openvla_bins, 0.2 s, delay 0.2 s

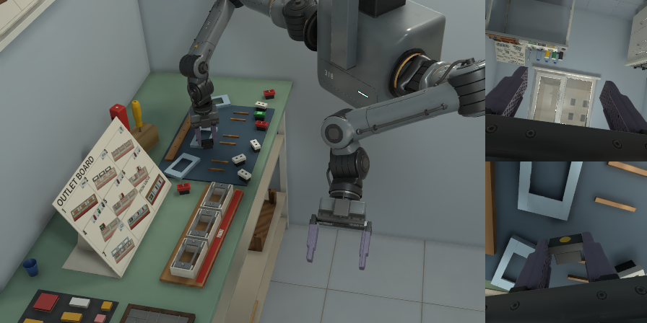R -125 -78 2267, 6 78 62, 98 -17 11, 42. L 189 198 1317, -19 92 -34, 97 11 -24, 94. Base. Camera 1403, -7 -78 -62

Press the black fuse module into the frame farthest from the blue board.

134 139 128 129 133 132 87 128 128 128 128 128 128 255 128 128 128
